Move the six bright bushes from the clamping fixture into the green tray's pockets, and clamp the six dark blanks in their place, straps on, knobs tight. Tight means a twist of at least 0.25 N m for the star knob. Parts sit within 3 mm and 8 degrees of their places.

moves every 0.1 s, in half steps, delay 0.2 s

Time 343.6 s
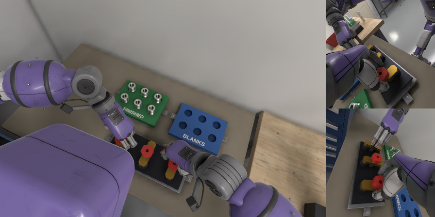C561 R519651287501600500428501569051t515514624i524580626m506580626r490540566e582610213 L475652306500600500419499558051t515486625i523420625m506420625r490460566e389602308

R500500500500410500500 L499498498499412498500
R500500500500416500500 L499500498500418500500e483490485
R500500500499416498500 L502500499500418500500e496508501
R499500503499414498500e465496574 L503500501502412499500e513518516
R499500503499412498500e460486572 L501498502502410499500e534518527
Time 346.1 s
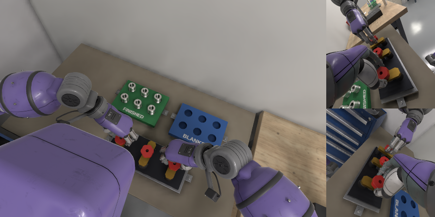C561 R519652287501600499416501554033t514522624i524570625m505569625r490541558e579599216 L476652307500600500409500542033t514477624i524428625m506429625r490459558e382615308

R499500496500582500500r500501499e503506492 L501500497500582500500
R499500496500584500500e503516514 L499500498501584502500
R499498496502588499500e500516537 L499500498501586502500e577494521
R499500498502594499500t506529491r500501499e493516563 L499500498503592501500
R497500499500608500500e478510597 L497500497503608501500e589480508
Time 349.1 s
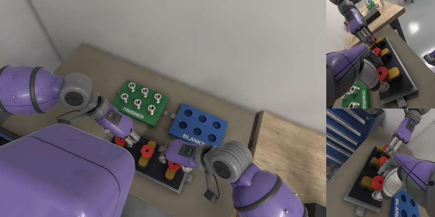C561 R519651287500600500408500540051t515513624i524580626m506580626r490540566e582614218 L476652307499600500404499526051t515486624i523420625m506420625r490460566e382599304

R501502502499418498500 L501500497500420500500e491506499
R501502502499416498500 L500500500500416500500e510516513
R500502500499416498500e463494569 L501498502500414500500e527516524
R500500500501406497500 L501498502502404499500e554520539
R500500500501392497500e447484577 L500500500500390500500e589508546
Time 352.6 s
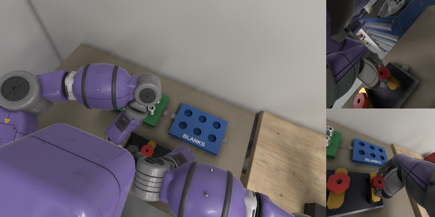C561 R519652287500600500581500558034t514521624i524571626m505570626r490543556e566591239 L476652306501600499572500569035t517480625i524429625m506430625r490457556e425603315

Rt501498500i500502500m500502500 Lt499501500i500497500m500497500e501490497
Rt501494500i500506500m500507500r500499503 L498500501t499506500i500493500m500493500r500501502
Rt501494500i500507499m501510499r500499505 Lt499507499m500493500r500501505
Rm501507499r500499505 Lt499504500r500502506
R500500500500498500500i500502500m501503500r500499506 L500500500500498500500r500501506
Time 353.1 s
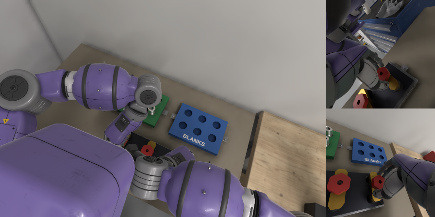C561 R519652287500600500582500557045t515516624i524577626m505576626r490541557e565591240 L475652307500600500573500568046t516484625i524423625m506424625r490459557e425601314

R500500500500460500500r500500505 L500500500500460500500r500500505e481484497
R500500500500412500500m500499500r500500504 L500500500500412500500t500499500
R500500500500386500500e571548398 L500498500500386500500
R499500498500382500500t500501500 L500500500500382500500r500500501
R499500498501390502500 L498500501500390500500e410498491
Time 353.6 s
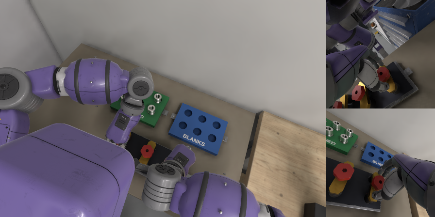C561 R519652287500600499552501586052t515513624i524580626m506580625r490540565e571594233 L476652307500600500539500592051t515487625i524421625m506420625r490460565e421600314

R502500499501396502500 L498500501499396498500
R503498501501400502500e518534448 L500498500499400498500e405508482
R501498502501406502500 L500498500499404498500e415518480
R501500502501406502500e508534499 L500498500499406498500
R501500502501404502500e505554528 L498500501499404498500
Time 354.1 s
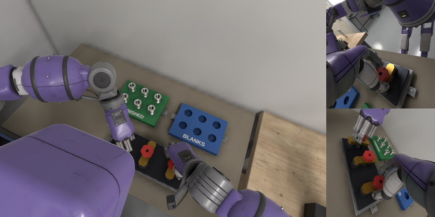C561 R519652287501600499459501591051t515514624i524580626m506580625r490540566e582607213 L476652306499600501446499584050t515486624i524421625m506420625r490460566e398600311

R502500499501402502500 L500500500499402498500
R500500500501400502500 L500500500499400498500
R500500500500408500500 L500500500499408498500
R500500500500416500500 L499498498501418497500e478484478
R500502500500418500500 L499498498502420499500e491502495
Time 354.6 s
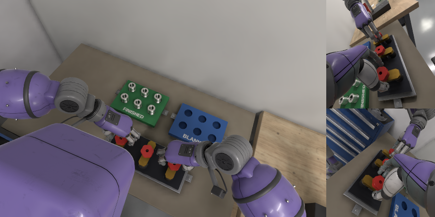C561 R519652287500600500403500525051t515514624i524580626m506580625r490540566e581616221 L476652307499600500401499510050t515486624i524421625m506420625r490460566e380598303

R499500503499416498500 L500500500500416500500e509516512
R499500503499416498500e462488571 L501500502500414500500e527520526
R500500500499408498500 L501500502500408500500e551518536
R502500499499394498500e447486577 L503500501500394500500
R501502502501384497500e442458570 L502500499500382500500e614462532
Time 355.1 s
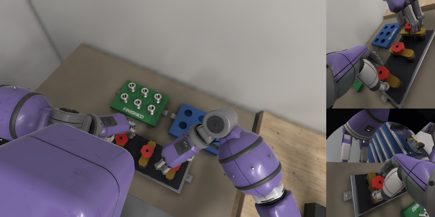C561 R519652287499600500414499450051t515514624i524580626m506580625r490540566e574618238 L475652307499600500421499438050t515486624i524421625m506420625r490460566e380598303

R499500503501378497500e437422557 L500500500502376499500
R500500500501398497500t500505500i500494500m500495500e449418533 L499500498503398501500t500495500i500505500m500505500
R502498499501444497500t500510500i500489500m500490500e469444514 L499498498501444504500t500489500i500511500m500510500
R502500499499504498500t500512500i500487499m500488500e493466494 L499500498499504503500t500488500i500512500m500512500
R500500500499566498500t500510500i500493499m500490500e520480470 L500502500499564503500t500492500i499504500m500507500
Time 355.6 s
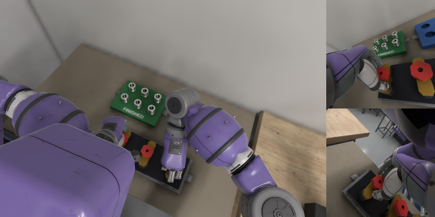C561 R519652287499600500492500400045t515517624i524577626m506577625r490540566e560605254 L476652307501600500506500400045t515484625i524424625m506423625r490460566e406591310

R500498500501604497500t501502499i499497499m500499499 L497502499500604500500t500494498i499502499m500502499r500500499
R500500500500616500500t502514496i498492498m500494497r500500498 L499502498500616500500t501483495i498507498m500505497r500500497e379556482
R502500499500614500500t503525493i498487497m500489495r500500497 L499502498500614500500t501473491i498513496m500511495
R502498499500606500500t503530491i498485496m500486495r500500497 L500500500500606500500i498514497m500513496r500500497
R502498499501600502500r500500497e544498420 L500500500499602498500t501473491i499516496m500515495r500500497e442540480
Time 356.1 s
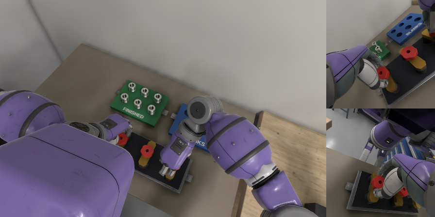C561 R519652287500600500428500431034t515521624i524570625m506571625r490540565e566601245 L476652306499600500439499421034t516477624i524428625m506428625r490460564e390598308

R502498499501596502500t504529491i498484496m499485495r500500497 L500500500499598498500
R502498499501596502500t505529491r500500497 L500500500499596498500r500500497
R500498500500596500500r500500497 L502500499500594500500e518542519
R500498500502596499500 L502500499500596500500r500499497
R502498499502600499500r500501498 L500500500500600500500
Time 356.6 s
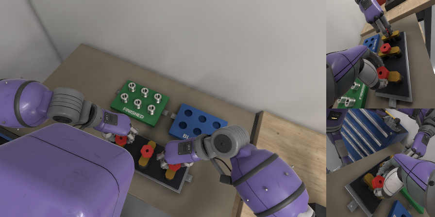C561 R519652287500600499401500514033t514522624i525569625m506571625r490540560e577601224 L475652307500600500400500500033t515477624i524429625m506429625r490460560e377609304

R502498499503594501500 L502500499500594500500
R502500499500586500500e495472465 L502500499500586500500t502472491r500499498
R501500497500582500500r500501499e498490484 L502500499500584500500
R501500497502582499500e501508504 L502500499500584500500
R501500497502586499500e501516525 L501500497501586502500
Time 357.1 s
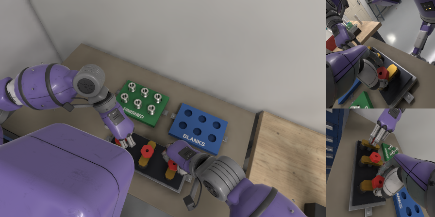C561 R519652287500600499445501584033t515522624i525569626m506571625r490541557e578595210 L475652307501600500434500575033t515477624i524430625m506429625r490458556e390616312

R502500499499590498500r499501499e497518553 L501500497503590501500e582494517
R501500497499604498500e485518588 L501500497503602501500
R501500497499614498500 L502500499503614501500e595470505
R499500498499620498500 L502500499503620501500e588434493
R499500498501612497500t502522494i498488497m500489496 L501500497503612501500t500478494i498510498m500510497r500499500e569416483
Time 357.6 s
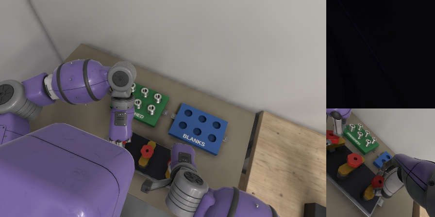C561 R519652287499600499528501596033t516522624i525570626m506571625r489543556e578598220 L475652307501600499515500599032t516478624i525430625m506430625r490458556e410617317

R499498498501574497500t500508499i499496499m500496499 L499498498501574502500t499492498i499503499m500503499e545436484
R499498498499530498500t500499500i500501500m500501500 L500498500503532503500t499500500i500499500m500499500r500501500e522464489
Ri500501500m500501500 Lt499501500i500499500m500499500r500501500
R499500498499502498500t500499500i500502500m500502500 Lt499501500i500499500m500498500
Rt500498500i500502500m500502500 L500500500500500500500t499502500i500498500m500498500
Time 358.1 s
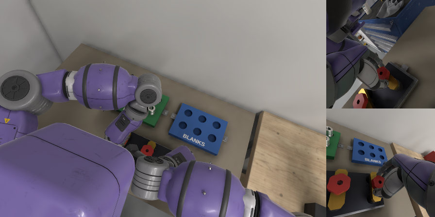C561 R519652287499600500582500558036t516521624i525571626m506572625r489543556e565590239 L476652307500600499573500568036t517480624i525429625m506428625r490458556e425602314

Rt500495500i500506500m500505500r500499502 L500500500500500500500t499505500i500494500m500495500r500500502
Rt500493500i499509500m500507500r500499505 Lt498508500i500493500m500494500r500501505
Rt500495500i499506500m500505500r501497506 Lt499505500i499495500m500495500r500501506
R500500500500472500500m500502500r501498506 L498502501500474500500t499502500r500501506e490480496
R500500500498426501500r500499505 L498502501500426500500t500499500r500501505e460480497
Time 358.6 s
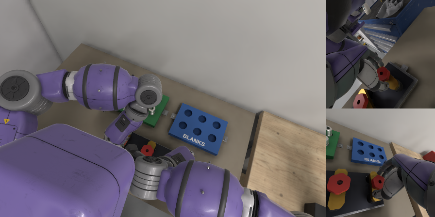C561 R519652287500600500582500557050t516515624i525579626m506579625r489542559e565590240 L476652307500600500573500568049t516486624i525422625m507422625r490459559e425602314

R499500498499394503500i500499500 L500500500502392499500i500499500
R500500500501384502500r500500502e567552392 L500500500500382500500t500499500r500500502
R500498500503384501500t499500500 L498498501499384498500
R500498500503392501500 L498498501499394498500
R501500502503400501500 L498500501497400499500
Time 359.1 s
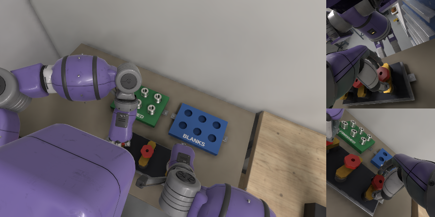C561 R519652287500600499518501598052t516513624i524580626m506580625r490540566e576598224 L476652307500600501504499600051t515486624i524420625m507421625r490460565e413600314

R503500501501406502500 L498500501497406499500e415512480
R503500501501406502500 L498500501499406498500
R501500502501406502500e503542523 L500500500502404499500
R501500502501404502500e499550546 L500498500500402500500
R501500502501400502500 L500498500499400498500
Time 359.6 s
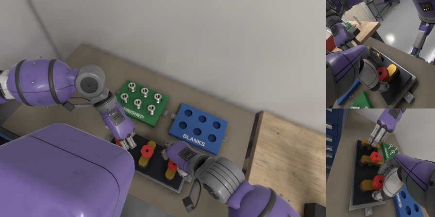C561 R519652287501600500434501575052t515513624i524580626m506580625r490540566e582608212 L475652307500600500424499565050t515486624i524420625m507421625r490460566e390601309

R498500501500404500500 L500498500501406497500
R498500501500412500500 L499500498501416497500e475480475
R500500500500418500500 L499500498499420498500e490500491
R500502500499418498500 L500500500500418500500e503514507
R500500500499414498500e464492572 L500500500500412500500e519518520
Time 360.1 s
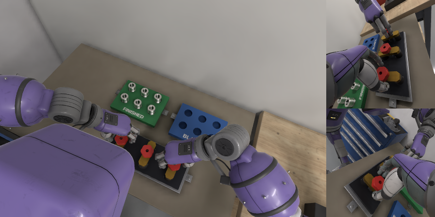C561 R519652287499600500400499499052t515513624i524580626m506580625r490540566e579617227 L475652306500600500401500486050t515486624i524420625m507421625r490460566e378595300

R501500502499412498500 L500500500502410499500e543518532
R501500502501398497500e450488576 L503500501500398500500e576516545
R499502503501384497500e442466575 L503500501500384500500
R499500503501378497500e436430562 L502500499500378500500
R500500500501388497500t500503500i500496500m500496500e440412543 L500500500503388501500t500497500i500503500m500503500
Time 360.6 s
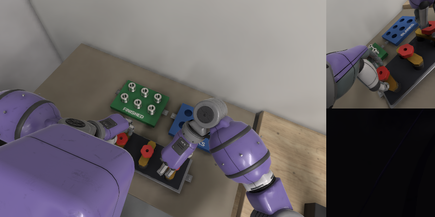C561 R519652287499600500435499424052t515513624i524580626m506580625r490540566e570617245 L476652307500600499446499416050t515486624i524420625m507421625r490460566e386599307

R501500497499432496500t500509500i500490500m500491500e462440519 L499500498503432501500t500491500i500509500m500508500
R500498500499484498500t500512500i500487500m500488500e484462502 L499500498501482502500t500488500i500512500m500511500
R500500500502550499500t500511500i499493500m500489500e513480480 L500502500499548503500t500489500i500511500m500511500
R500498500501596497500t500498500m500498500 L500500500499596503500t500499500i499500500m500500499
R500500500499614498500t502511498i498491498m500495498r500500499 L497500499501614502500t500487497i499503499m500504498r500500498e379548482
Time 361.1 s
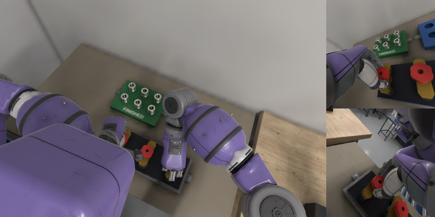C561 R519652287499600500488500401036t514520625i525571626m506571626r490540566e558602254 L476652307501600500501500400035t515479625i524428626m507428626r490460566e408592310

R503502501500616500500t504523494i498486496m499490495r500500497 L497502499500616500500t501476493i498509497m499510496r500500497
R503500501501610502500t505532490i498483494m499486494e554502420 L498502501500608500500t500473491i499513496m499512496r500500497
R503498501501604502500t505530491i498483495r500500497 L498500501499602498500t500472490i499516496m499515495r500500497
R502498499500598500500r500500497 L500500500499598498500t500472491m500516495r500500497
R502498499500594500500 L501500502499596498500i498516496
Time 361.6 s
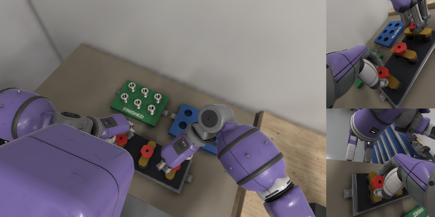C561 R519652287500600500409500458033t513521624i524569626m506569625r490540563e570601239 L476652306499600500416499445032t517476624i524429625m506428625r490460563e382603306

R502498499501596502500r500500497e531508421 L501500502499596498500t500472491r500499497
R502498499501598502500 L501500502500596500500e527548526
R502498499501600502500r500501497 L501500502498598501500
R501498497502598499500 L500500500497598499500r500499498
R499498498502590499500e500476457 L502500499500592500500
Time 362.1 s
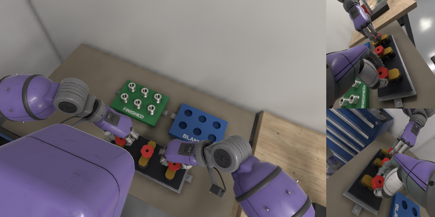C561 R519652287500600499410501543033t514522624i524570626m506569625r490540559e579601219 L475652306500600501404499530032t517477624i524430625m506429625r490459558e380613307

R499498498501584502500i498482495r500501499e502496478 L502500499500586500500
R499498498501584502500e504510499 L502500499498584501500t499471490r500499499
R499500498500588500500e503518523 L502500499498586501500e579496520
R497500499502592499500r500501499e498520548 L502500499501592502500e582488517
R497500499502602499500e486512579 L502500499501602502500
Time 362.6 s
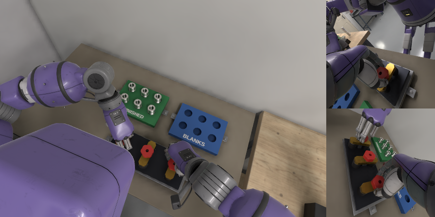C561 R519652287500600499469501595033t513522624i525570626m506569625r490542557e579598210 L475652307501600500456500590032t516477624i524430625m506429625r490457556e396618314

R497498499500614500500 L504500499501614502500e595478507
R497498499500622500500 L504500499500622500500
R496498500501622497500t505524493i497485496m500489496e422446613 L503500497500622500500t500475492i499512497m500513496e579414488
R496498500501586497500t502511498i499494499m500495499 L504500499499586503500t500489498i499505499m500505499e550406480
R497498499501540497500t501500500i500501500m500501500 L502498499501538502500t499500500i499500500m500499500e525446486
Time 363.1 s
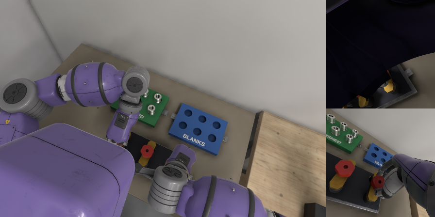C561 R519652287499600499563501578033t513522624i525570626m506569625r490543556e573596230 L475653307501600500551500586032t516477624i524430625m506429625r490457556e419615317

Rt500499500 Lt499501500i500499500m500499500
R498500501500498500500t500498500i500501500m500501500 L501500497500500500500t499501500i500499500m500498500e503488497
R498500501501460502500t500498500i500502500m500501500 L501500497500462500500t499502500i500498500m500498500e481484497
R498500501501414502500t501496500i500504500m500504500r500500501e555526427 L499500498500414500500t499504500i500496500m500496500
R499500498500386500500t501493500i500509499m500509499r500498505 L500500500500386500500t499508500i499491500m500493500r500502504
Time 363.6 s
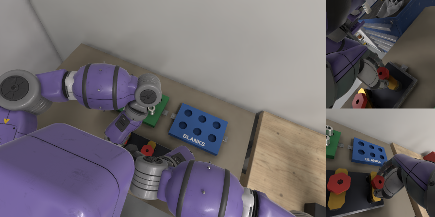C561 R519652287500600500580500561038t513519624i525572626m506572625r490543556e565591240 L476652307500600500571500571037t516480625i524428625m506427625r490457556e425602314

R499500498500384500500t502495500i499507499m500510499r500499505 L500500500500384500500t499506500i500493500m500495500r500503506
R502500499501388502500i499503500m501504500r500499505e547552402 L498500501500388500500i500497500r500503507
R503500501503394501500t501500500i499500500r500499505 L498498501499394498500r500501506
R500498500503402501500r500499505 L497498499499402498500e412498479
R500498500501406502500m500499500 L498500501499404498500t500499500
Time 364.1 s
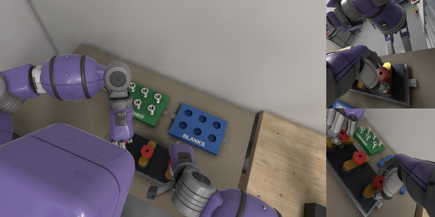C561 R519652287500600499493501600053t515513624i524580626m506582625r490541562e579602218 L476653307500600501479499598052t515487625i524420625m506420625r490460563e407601314

R503498501501406502500 L500500500499404498500
R501500502501404502500e503550529 L500500500499404498500e425504469
R501500502499400503500 L498500501499402498500
R501502502498402501500 L498500501499404498500
R500500500500410500500 L499498498499410498500
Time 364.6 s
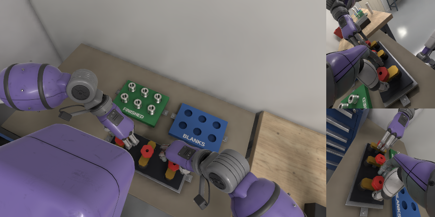C561 R519652287500600500418500557051t515514624i523580625m507580625r490540566e582612214 L476653307499600500411499545051t515486625i524420625m506420625r490460565e385601307

R500500500500416500500 L500498496499416498500e480488482
R500500500500416500500 L499500498500418500500e493508499
R499502503499414498500 L500500500500414500500e510518513
R501502502499412498500e462494573 L501500502502412499500e527520526
R500502500499404498500 L501500502502402499500e560520538
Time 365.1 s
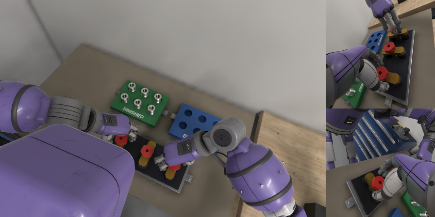C561 R519652287499600500402499479051t515514624i523580625m507580625r490540566e578618231 L475653306499600500406499467051t515486625i524420625m506420625r490460565e377599301

R500500500501390497500e448484575 L500500500500388500500
R501500502501382497500e442454570 L502500499500382500500
R501498502501380497500e436418556 L502498499501380502500
R502498499499406498500e449420533 L500498500503404501500
R502500499499452496500 L500500500503452501500
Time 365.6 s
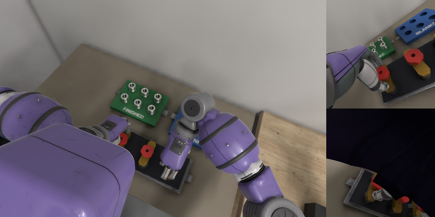C561 R519652287499600500462500407051t515514624i523580625m507580625r490540566e565614250 L476653307501600499475500403051t515486625i524420625m506420625r490460565e395598310

L500500500501488502500
R500500500
hold
R500500500500502500500t500506500i500494500m500495500 Lt500494500i500506500m500506500
R500502500500504500500t500511500i500489500m500489500e500490496 L500500500498504501500t500489500i500511500m500511500
R500502500502528499500t500512500i500488500m500488500e507478484 L503500501498528501500t500488500i500512500m500512500
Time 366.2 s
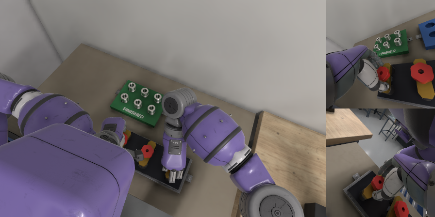C561 R519652287500600500494500400051t515514624i523580625m507580625r490540566e558604254 L476652307500600500507500400051t515486625i524420625m506420625r490460565e409593311

R499500498502568499500t500511500i500488500m500488500e525482466 L503502501500568500500t500489500i500509500m500512500e429518494
R501500497500598500500t501504499i500497499m500498499 L499502498500598500500t500495499i499502500m500503499
R502502499501608502500t503516496i499493498m499494497r500500498 L499502498500608500500t501483495i498506498m500507496r500499498
R501502502501608502500t505528491i498489496m499490495r500500497 L499502498500606500500t501473491i498512496m500513494r500500497e398552476
R500500500498602501500t506531490i498486496m499488495r500500497 L497500499499602498500t501471490i498514496m500515494r500500497
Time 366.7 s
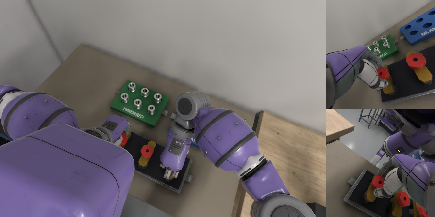C561 R519652287501600500452500412035t513520625i524570626m507570626r490540566e563601248 L476652307500600500465500406034t516479625i524429626m506429627r490460565e396597310

R501498497499598503500t506531490i498483495m500485495r500500497e542494421 L497500499499600498500t501470490i498515496m500516494r500500497
R501498497501596502500r500500497 L500500500499596498500r500500497
R499498498500594500500r500500497 L500500500499594498500
R499500498500600500500r500500497e530506419 L501500502499600498500r500499497
R501500497501600502500 L500500500499598498500e533530523
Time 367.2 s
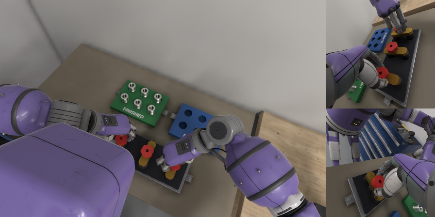C561 R519653287500600500401500486033t513522624i525570625m506570625r490540561e575601229 L476653306499600500404499472032t516477624i524429625m506429625r490460561e378608305

R500498496501590502500i497484496r500501498e516506438 L502500499500588500500
R499498496501576502500e515520455 L502500499500578500500t500470490i499515496r500499498
R499498498501568502500e510520472 L502498499500570500500
R499500498500568500500t508531490i497483495r500501498e506510483 L502500499500568500500
R499500498502566499500e501504493 L502498499500566500500
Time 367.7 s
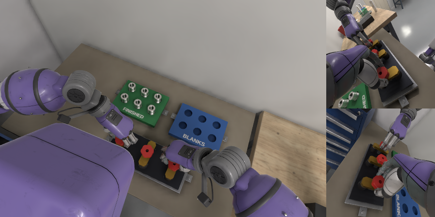C561 R519653287500600500423500564033t513523624i525570626m507570625r490541558e581603213 L475653307500600500415500552032t517477624i524430625m506429625r490458558e385615310

R499498498502568499500 L502498499501568502500
R499500498500568500500e494490517 L502498499501568502500
R499500498500568500500t510530490r500501500 L499498498500568500500t498470490r500499499
R501498497500570500500 L499500498500568500500e563492512
R501498497499568498500t513530490e482478548 L501500497501566502500t495470490
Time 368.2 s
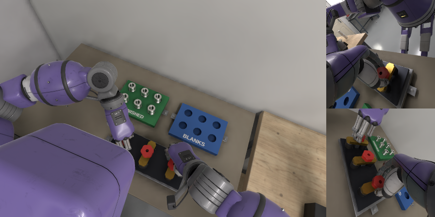C561 R519653287500600500473500596032t511523624i525570625m507571625r490542556e581603212 L476653307501600500460500592032t518477625i524430625m506429625r490458556e399617315

R501498497499552498500 L501500497501552502500
R500500500500482500500e507504484 L500500500500482500500
Rt517530490i496483495m498483494 Lt491470489m500513495
R499498498
R497500499
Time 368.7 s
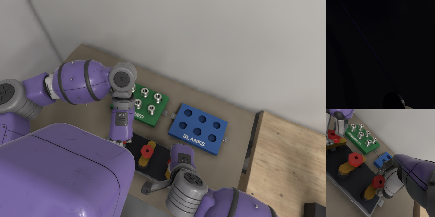C561 R519653287500600500508500600032t511523624i525569625m507570625r490543556e579600217 L476653307501600500495501600031t520477624i525430625m506430625r490457555e408616317

hold
R497500499500508500500 L504500499500506500500
R496498500500524500500 L503500497500522500500
R496498500500532500500e490498534 L505500496502536499500
R496498500502522499500 L505500496502540499500
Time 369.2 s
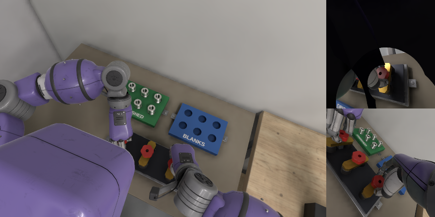C561 R519653287500600500502500600032t514523624i525570625m506570625r490543556e579600216 L475653307501600499489501599032t517477624i525431625m506429625r490457555e407616316

R497498499502510499500t516531489i496483495m499485494 L503500497500534500500t491470490i498513497
L501500497500522500500
Rt518531489 Lt488470489i499514496m501512496
hold
Lt486470489
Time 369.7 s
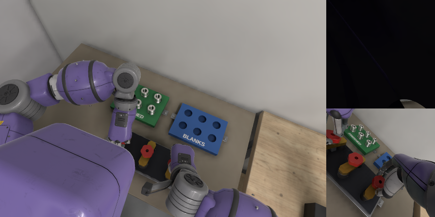C561 R519653287500600501516499599032t510523624i524570625m506570626r490543556e578600220 L476653307501600499516500599031t522477624i523430625m505431625r490457555e413616317

Rt512520495i498489497m500490496 Lt496482496i499508498m500508498
R497498499500502500500t502503500i500498500m500498500 L501500497500500500500t498497500i499501500m500501500
R497498499500500500500t500499500i500501500m500501500 L501500497501498502500t500501500i499499500m500499500
Rt501499500i500501500m500501500 Lt499501500i500498500m500498500
R500490500t501498500i499502500m500501500 L501492497t499501500i500498500m500498500
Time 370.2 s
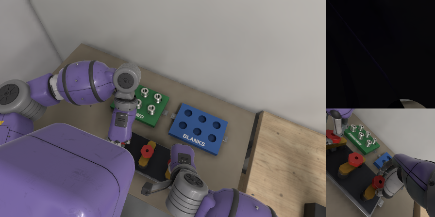C561 R519652287500600501515499599033t509522624i524570626m506571626r490543556e578600220 L476653307501600500516500599033t523478625i524430625m505431625r490457555e413616317

R501466502t501498500i500502500m500502500 L499468498t499501500i500497500m500497500
R506442498500488500500t502493500i500507500m500506500r500499503e503494480 L492442501500488500500t497506499i500493500m500493500r500501503e488468496
R522424489500460500500t504491500i500509499m500509499r500499505e516518448 L475424508500460500500t494509499i500491500m500491500r500501505e450460492
R541426477498434501500t504493500m500506499r500499505e524536426 L457426515500434500500t494507500m501493500r500501505e417466481
R555438470500420500500t503497500i499503500r500499505e524548424 L440438522500420500500t496502500i500497500r500501506e394478471
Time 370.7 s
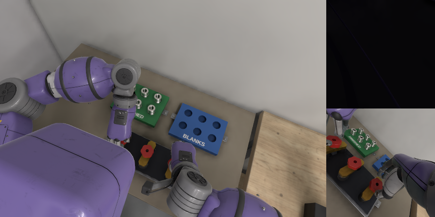C561 R519646287500600501511499599042t510518624i524575626m506576626r490543556e578599218 L475646306500600500512500599041t522482625i524425625m505426625r490457556e413613317

R563448464500412500500r500499505e517554439 L429450528500412500500r500501505e381490466
R570454459500408500500r500499504e509544464 L425456528499406498500t499499500r500501504e378494452
R571456457500404500500t501501500m501500500 L423456528499404498500e382496441
R560464461500410500500 L433464522497412499500e404502443
R546474471497426499500 L453474517498428501500e432504454
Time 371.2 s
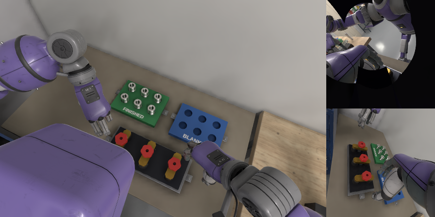C561 R533629279500600500443500582055t514511624i523582626m506582625r490541565e583610201 L459630312501600501442500581054t516488624i524419625m506419625r490459565e385607308

R526488485497456499500 L474486510498458501500
R509498496
hold
hold
L500500500500500500500
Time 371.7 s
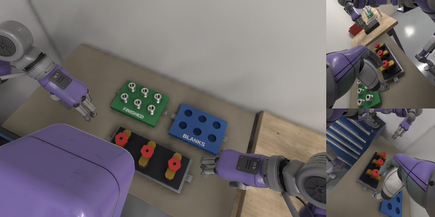C561 R543623272499600501409499542054t515512624i523582626m507582625r490541566e583611203 L448624316501600500409501541054t515488624i524419625m506419625r490459565e369608299

hold
hold
hold
hold
hold
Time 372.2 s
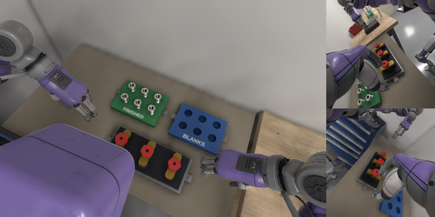C561 R544623272500600500409500542054t515512624i523582626m507582625r490541566e583611204 L448624316501600500409501541054t515488624i524419625m506419625r490459565e370608299

hold
hold
